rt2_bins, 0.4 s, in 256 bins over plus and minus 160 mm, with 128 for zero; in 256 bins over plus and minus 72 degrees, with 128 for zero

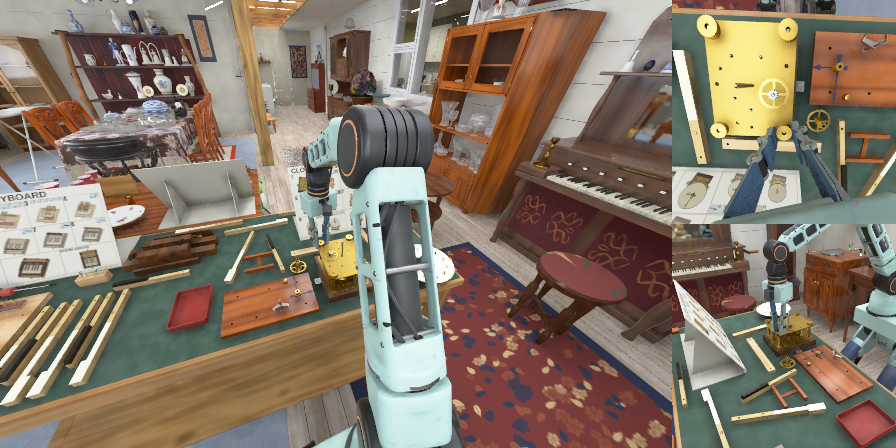R 565 -65 119, 1 0 -100, -24 97 0, 25. Base. Camera 2 103 602, 76 -30 -58, -37 -93 0

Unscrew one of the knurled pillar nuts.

0 128 128 128 128 128 152 255 128 128 128
